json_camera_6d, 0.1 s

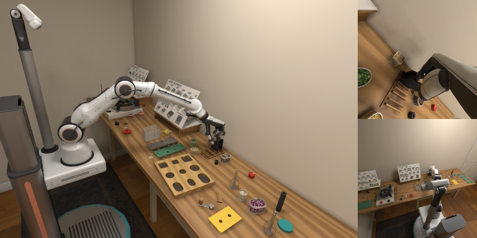R 239 146 1306, 17 97 15, 83 -22 51, 7, tips 22 46 176, 22 87 178, 8 62 105, -14 57 94, -30 55 85. Base. Camera 748, 5 -91 -41
{"arm": {"position": [0.239, 0.146, 1.306], "rotation": [-0.526, -0.036, 0.849, 0.832, -0.225, 0.506], "gripper": 0.007, "thumb": [0.022, 0.046, 0.176], "index": [0.022, 0.087, 0.178], "middle": [0.008, 0.062, 0.105], "ring": [-0.014, 0.057, 0.094], "little": [-0.030, 0.055, 0.085]}, "base": [0.000, 0.000, 0.000]}

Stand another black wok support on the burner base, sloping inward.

{"arm": {"position": [0.239, 0.146, 1.306], "rotation": [-0.526, -0.035, 0.850, 0.832, -0.225, 0.506], "gripper": 0.007, "thumb": [0.022, 0.046, 0.177], "index": [0.022, 0.087, 0.178], "middle": [0.009, 0.062, 0.105], "ring": [-0.014, 0.057, 0.093], "little": [-0.029, 0.055, 0.084]}, "base": [0.000, 0.000, 0.000]}
